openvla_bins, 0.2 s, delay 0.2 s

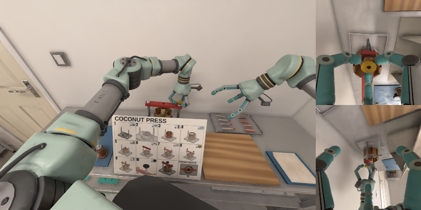R 321 -9 554, -50 48 72, -75 17 -64, 130, tips 0 -73 147, 63 36 147, -63 36 147. L 131 -6 690, 0 76 64, 43 58 -69, 33, tips 0 24 131, 21 -13 131, -21 -13 131. Base. Head 26 40. Camera 637, 0 -76 -65

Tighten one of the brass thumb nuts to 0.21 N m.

128 128 128 128 128 128 232 128 128 128 128 128 128 128 128 128 128 128 128 128 61 72 63 128 128 128 128 128 128 127 128 129 128 128 128 128 128
